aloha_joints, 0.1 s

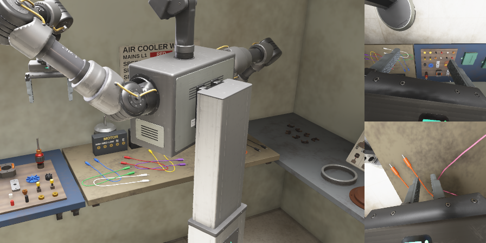R joints 68 95 -119 115 -33 -9 -137, 234 -529 84, 12 17 -98, 83 -55 0, 26. L joints 154 45 -121 134 -73 43 133, 358 302 506, 0 0 -100, 64 77 0, 110. Torso joints 864. Base. Camera -736 1063 969, 55 -74 -39, -80 -60 2
[2.683, 0.781, -2.112, 2.333, -1.278, 0.742, 2.322, 1.00, 1.189, 1.662, -2.083, 2.005, -0.568, -0.156, -2.393, 0.23, 0.864, 0.000, 0.000, 0.000]

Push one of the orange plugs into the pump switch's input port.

[2.683, 0.780, -2.111, 2.334, -1.278, 0.742, 2.324, 1.00, 1.154, 1.633, -2.077, 2.092, -0.589, -0.205, -2.586, 0.23, 0.864, 0.000, 0.000, 0.000]
